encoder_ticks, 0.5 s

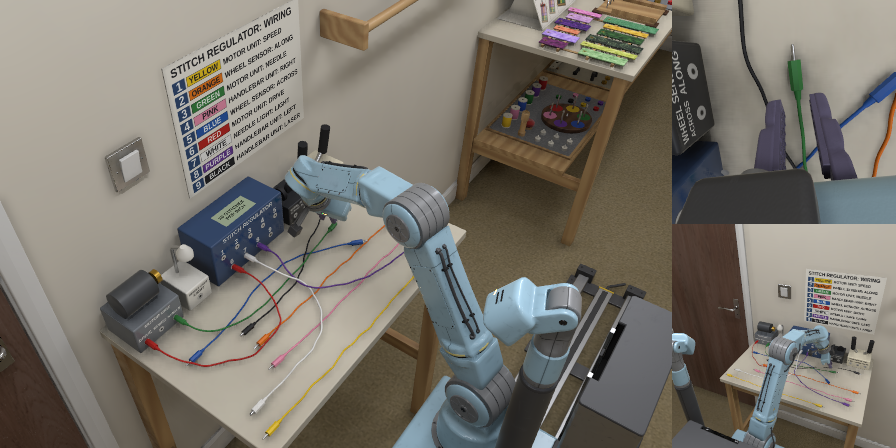R joints 7 25 -4 88 -43 70 60, 586 -166 906, 8 -40 -92, -98 -19 0, 20. Torso joints 310. Base. Camera -134 749 1939, 44 -59 -67, -80 -59 -1
2129,2331,2001,3051,1559,2848,2726,20,310,0,0,2048

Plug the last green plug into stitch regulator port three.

2127,2337,1995,3058,1560,2843,2749,19,310,0,0,2048
